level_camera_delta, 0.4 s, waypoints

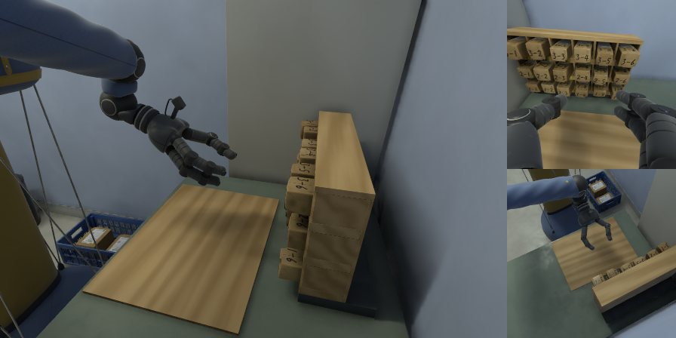R -67 280 559, 87 45 -18, -21 0 -98, 83, tips 0 -53 177, 15 52 179, -15 52 178. Base. Camera 503, 1 47 88, 100 -2 0

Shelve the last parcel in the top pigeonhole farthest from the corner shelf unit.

R496502505499502494537t500482500i500518500m500518500 B500500500
